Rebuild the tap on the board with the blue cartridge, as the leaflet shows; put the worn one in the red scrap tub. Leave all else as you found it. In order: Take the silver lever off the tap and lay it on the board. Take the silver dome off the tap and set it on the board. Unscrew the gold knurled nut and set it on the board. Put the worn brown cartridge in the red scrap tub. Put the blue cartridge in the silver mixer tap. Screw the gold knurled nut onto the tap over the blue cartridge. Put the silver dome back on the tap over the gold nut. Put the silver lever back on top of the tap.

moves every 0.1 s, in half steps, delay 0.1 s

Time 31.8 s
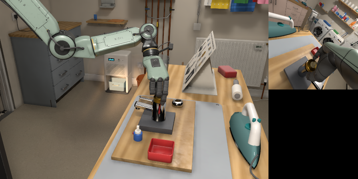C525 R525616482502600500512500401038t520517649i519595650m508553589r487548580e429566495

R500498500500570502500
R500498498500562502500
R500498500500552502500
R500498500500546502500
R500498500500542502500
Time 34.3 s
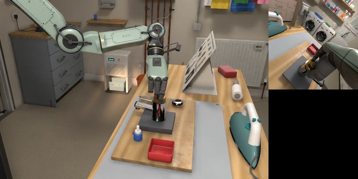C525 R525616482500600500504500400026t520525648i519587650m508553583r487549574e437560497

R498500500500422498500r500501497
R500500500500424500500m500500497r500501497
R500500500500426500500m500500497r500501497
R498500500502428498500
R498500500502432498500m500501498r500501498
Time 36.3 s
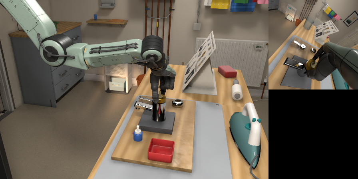C525 R525616482501600499541500591027t520525648i520587650m508554576r487551568e431565472

R500500498500432502500
R498498498500440502500
R498498498500448502500
R500500498500454502500
R500500498500468502500
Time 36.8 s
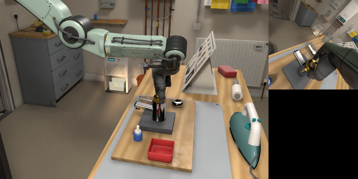C525 R525616482501600500484500599027t520525648i520587650m508554576r487551568e449548469

hold
hold
R500500498500502502500t499514497i502484497r500501500
R500500498500504502500t500506499i501493499
Rt501500500i500501500r500499500
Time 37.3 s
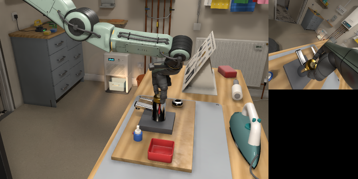C525 R525616482500600500475500597027t520524648i520587650m508554576r487551568e455542469

R500500500500506500500t501499500r500499500
R500500500500522500500
R500500500500540500500t500499500i500500499
R498500500500550500500t500498500i500501500
R498500500500558500500t500494500i500505500m500499502r500500502
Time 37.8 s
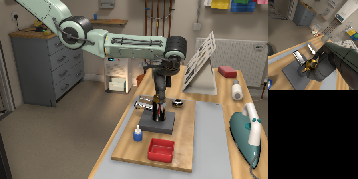C525 R525616482500600500497500600030t520523648i520590650m508554576r487551568e449549469

R500500500500564500500i500506500m500499507r500499506
R500502500500572498500t500496500i500504500m500498509r500499506
R498502500500576498500t500499500m500499509r500499507
R498500502500576500500m499500507r500499506
R500500502500576500500r500499505
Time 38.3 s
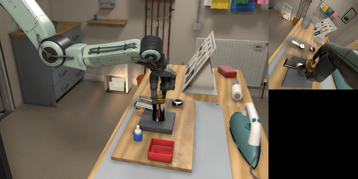C525 R525616482499600500565500576037t520517648i520595650m508552587r487549576e426568473

R500502500500574498500
R500502500500568498500m500500501
R500500502498566498500r500500501
R500500502498564500500
R500502502498562500500
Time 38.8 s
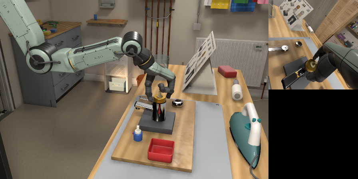C525 R525616482500600500597500525037t520517648i520595650m508552589r487548579e414575479

R500502500498562500500
R500502500498562498500
R500500502498562500500
R500500502498562500500
R502500502498562500500
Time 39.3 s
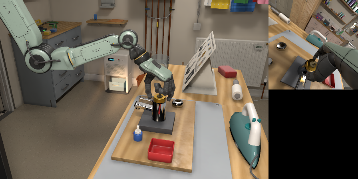C525 R525616482500600501594500466037t520517648i520595650m508552589r487548580e410576485

R502502502498564500500
R500502500498568502500
R500500500498572502500
R500500502498576502500
R500500502498578502500
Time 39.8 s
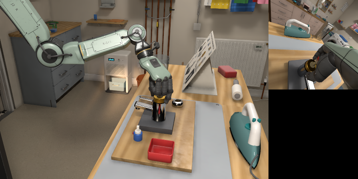C525 R525616482501600501554500416037t520517648i520595650m508552589r487548580e419573491

R500500502500580502500
R500500502500580502500
R500498500498574504500
R500498500500570504500
R500498500500562502500
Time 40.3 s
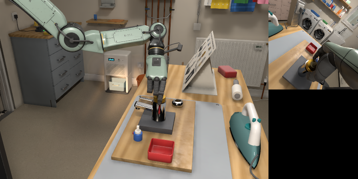C525 R525616482501600500483500402037t520517648i520595650m508552589r487548580e439559497

R500498500500552502500
R500498500500546502500
R500498500502540502500
R500498500502524502500
hold
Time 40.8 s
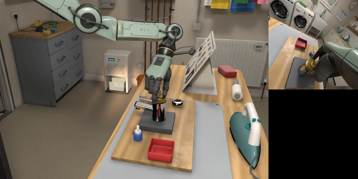C525 R525616482501600500441500419037t520517648i520595650m508552589r487548580e455541497

hold
hold
hold
R500500500500498500500t500502500i500498500
R500500500500496500500t500505500i500495500
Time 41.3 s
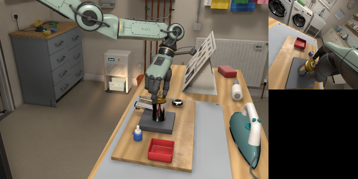C525 R525616482500600500440500420037t520517648i520595650m508552589r487548580e457539497

R500500500500496500500
Rt500504500i500495500
Rt500504500i500495500
R500500500500496500500
R500500500500480500500t500499500i499500500
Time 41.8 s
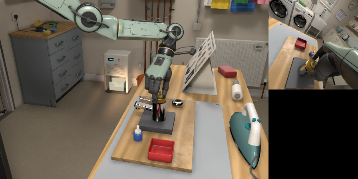C525 R525616482500600500442500419029t520523649i520589650m508552589r487548580e456540497

R500500500500462500500t500505499i501494499m500500499r500500499
R498500500500454500500t500511498i501488498m500500496r500500496
R498500500500448500500t500516497i502483497
R500500500498440498500i502485497m500500496r500500496
R500500502498432498500t500516497i502484497m500500496r500500497
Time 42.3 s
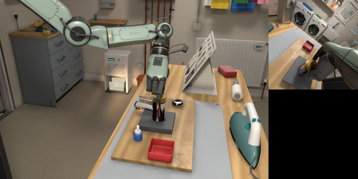C525 R525616482500600500479500402026t520524648i520587650m508552586r487548576e445554497

R498500502500426500500m500500496r500500497
R498500500500422500500m500500496r500500497
R500500500500420498500i502483497m500500496r500501497
R500500500500420498500
R498500500500424498500m500500497r500501497
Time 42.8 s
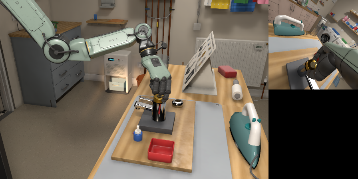C525 R525616482499600500549500413026t520525648i519587650m508552579r487549572e424569493

R498500500502430498500
R500500500502432500500m500501498r500501497
R500500500502434500500
R498500500502436498500
R498500500502438498500m500501499r500501499
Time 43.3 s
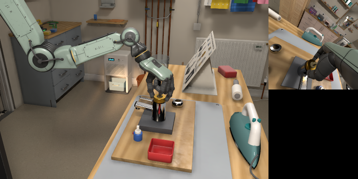C525 R525616482500600499593500462026t521525648i519587650m508553577r487550568e412576487

R500502498502438500500
R500502498502438500500
R500500500502438500500
R500500500502438502500
R500502498502436502500
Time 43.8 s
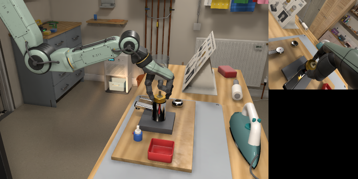C525 R525616482500600499598500521026t520525648i519587650m508554576r487551567e412576481

R500500498502434500500
R500500500502432502500
R500502500502428502500
R500502498502424502500
R500500498500422502500
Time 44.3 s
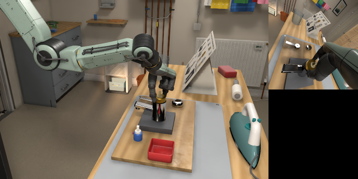C525 R525616482501600499564500577026t520525648i519587650m508554576r487551567e424570474

R500500500500424502500
R500500500502428502500
R500500498502434502500
R500500500500442502500
R500500500498450502500
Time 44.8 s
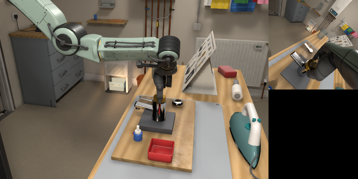C525 R525616482501600500501500600026t520525648i519587650m508554576r487551567e444554469

R502500500498454502500
R500500500500470502500
hold
hold
hold
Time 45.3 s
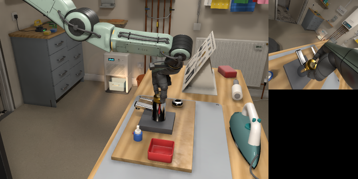C525 R525615482501600500474500596026t521525648i519587650m508554576r487551567e455542469

R500500500500504502500t499509499i501491498
Rt500501500i500499500
R500502500500504500500t501500500i500501500
R500502500500506498500t501499500
R500500500500522500500i500501500
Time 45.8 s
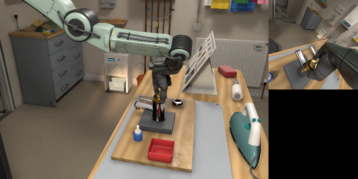C525 R525616482500600500477500597029t520523648i519589650m508554576r487551567e454542469

R500500500500542500500t500499500
R500500500500552500500t500496500i500504500
R498500500500558500500t500493500i500507500m500499506r500498505
R498500500500566500500m500499507r500497508
R498502500500572498500t499498500i500503500m500500507r500498509
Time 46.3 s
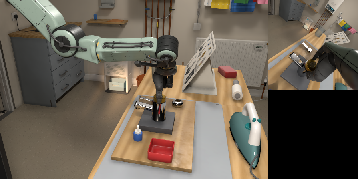C525 R525615482500600500521501598036t520518648i519594650m508553579r487550570e442556470

R500502500500576498500i500499500m500500507r500499507
R500502500500578500500m500500506r500500505
R500500500500576498500m500499505
R500500502500572498500
R500500502500568498500
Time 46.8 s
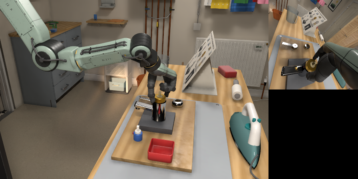C525 R525615482500600500581500559037t519518648i519595650m508553588r487548579e422571475

R500502500498566498500m500500501
R500502502498564500500
R500500502498562500500
R500500500498562500500
R500502500498562500500
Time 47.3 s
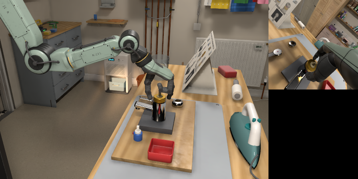C525 R525615482500600501600500500037t519518648i519595650m508552589r487548579e411576482

R500502500498560500500
R502500502498562500500
R502500502498564500500
R500500500498566500500
R500502500498568502500
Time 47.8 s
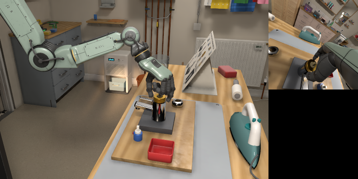C525 R525616482501600501582500443037t519518648i519595650m508552589r487548579e412576487

R502500502498572502500
R500500502498576502500
R500500502498578502500
R502500500498580502500
R500498500498580502500
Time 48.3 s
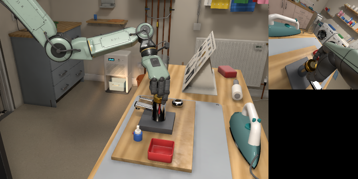C525 R525616482501600501524500403037t519518648i519595650m508552589r487548579e426568494

R500498500498574504500
R500498502500568504500
R500498500500560502500
R500498500500552502500
R500498500500546502500
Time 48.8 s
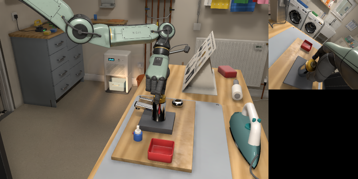C525 R525616482501600499455500410037t519518648i519595650m508552589r487548579e450548498

R500496500500538502500
R498498500502522502500
hold
R500498500
hold
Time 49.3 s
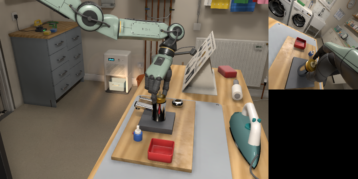C525 R525616482500600500440500420037t519518648i519595650m508552589r487548579e457539497

Rt500502500i500497500
R500502500500496500500t500505500i500494500
hold
R498500500500498500500t500504500i500494499
Rt500503500i500494500
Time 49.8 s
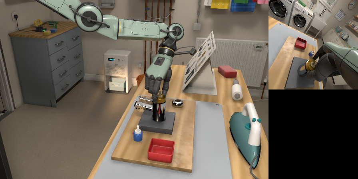C525 R525616482500600500441500419030t519522648i519589650m508552589r487548579e456540497

R500500500t500503500i500494500
R502500500500494500500t500499500i500499500
R502500500500474500500t501506499i501493498m500500499r500500499
R500500500500458500500t501512498i502487497m500500496r500500496
R498500502500454498500t501516497i502483496
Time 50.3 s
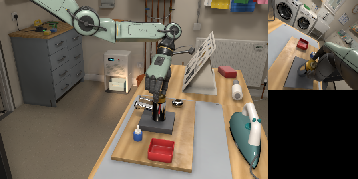C525 R525616482499600500453500412027t520524648i519588650m508552589r487548579e454544497

R500500502500446498500m500500496r500500496
R500498500498438500500t501516498i503483497m500500496r500500497
R500498500498432500500m500500496r500500497
R500500500500426498500m500500496r500501497
R498500500500420498500t501515497m500500496r500501497
